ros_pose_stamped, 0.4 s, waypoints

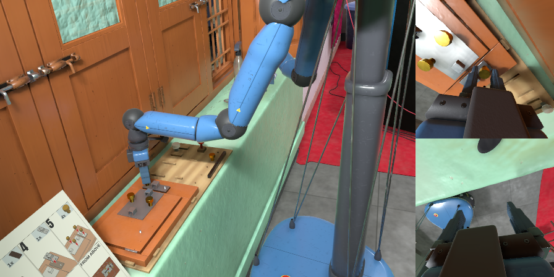R 379 -481 133, 0 0 -100, 0 -100 0, 94. L 534 330 74, 0 0 -100, 64 -77 0, 30. Base. Camera -230 1166 791, 45 -76 -47, -88 -47 -9
right_pose: {position: {x: 0.3793, y: -0.4812, z: 0.1331}, orientation: {x: -1.000, y: 0.001, z: 0.000, w: 0.000}}
right_gripper: {position: 0.0940}
left_pose: {position: {x: 0.5338, y: 0.3300, z: 0.0742}, orientation: {x: 0.940, y: 0.340, z: -0.001, w: 0.001}}
left_gripper: {position: 0.0301}
base: {forward: 0.0000, left: 0.0000, turn_left: 0.000}

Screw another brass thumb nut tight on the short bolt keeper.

right_pose: {position: {x: 0.3789, y: -0.4820, z: 0.1327}, orientation: {x: -1.000, y: 0.001, z: -0.001, w: 0.000}}
left_pose: {position: {x: 0.5337, y: 0.3308, z: 0.0750}, orientation: {x: 0.676, y: 0.737, z: 0.000, w: 0.001}}
base: {forward: -0.0001, left: 0.0001, turn_left: 0.001}
